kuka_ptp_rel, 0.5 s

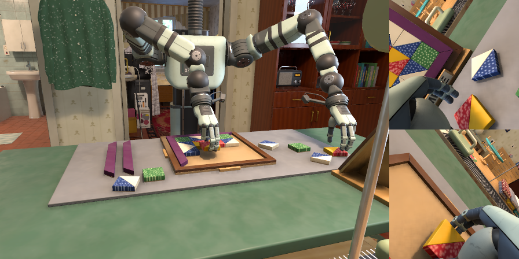R joints 110 9 57 99 52 22 -9, 537 -22 48, 0 0 -100, 99 11 0, 45, tips 13 11 104, 20 68 105, 5 68 105, -9 36 47. L joints 130 44 7 95 7 1 -46, 558 379 45, 0 0 -100, -100 7 0, 59, tips 13 -4 104, 20 -75 105, 5 -75 105, -8 -34 55. Torso joints 680. Base. Camera 1229 -172 297, -95 14 -28, 14 99 1

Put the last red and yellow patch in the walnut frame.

R: PTP_REL {A1 -2.17, A2 -0.39, A3 -1.44, A4 -0.64, A5 -1.88, A6 1.91, A7 -0.75}
R: GRIP(30.0)
L: PTP_REL {A1 -4.07, A2 0.82, A3 1.74, A4 -1.13, A5 -1.12, A6 1.80, A7 -0.77}
